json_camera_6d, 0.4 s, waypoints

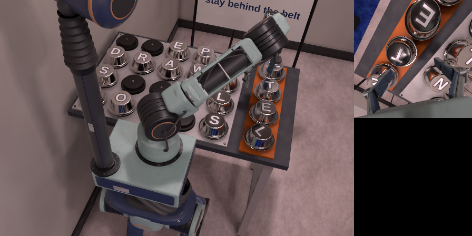R 332 -162 1507, -3 63 77, -81 44 -39, 126. Base. Camera 1127, 3 -64 -77
{"arm": {"position": [0.332, -0.162, 1.507], "rotation": [0.582, 0.638, -0.504, -0.813, 0.436, -0.386], "gripper": 0.126}, "base": [0.000, 0.000, 0.000]}

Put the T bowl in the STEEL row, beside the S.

{"arm": {"position": [0.383, -0.150, 1.499], "rotation": [0.581, 0.636, -0.508, -0.814, 0.438, -0.382], "gripper": 0.126}, "base": [0.000, 0.000, 0.000]}
